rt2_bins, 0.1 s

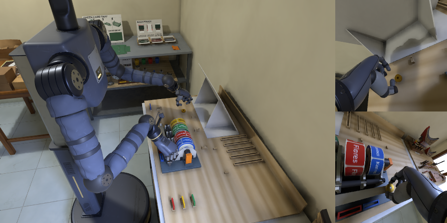R 398 -118 79, 0 0 -100, 86 -50 0, 12, tips 14 28 124, 17 64 126, 6 45 70, -10 41 62, -21 40 56. L 515 314 68, 0 0 -100, -94 -34 0, 16, tips 17 -25 106, 17 -68 107, 6 -44 74, -10 -41 66, -21 -39 59. Base. Camera 358 -786 891, 4 78 -62, 100 -5 -1

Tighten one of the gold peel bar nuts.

0 128 128 128 128 128 128 255 126 119 130 126 138 130 128 128 128 128 128 128 128 128 128 128 128 128 128 128 128 213 128 128 128 128 128 128 128 128 128 128 128 128 128 128 128 128 128 128
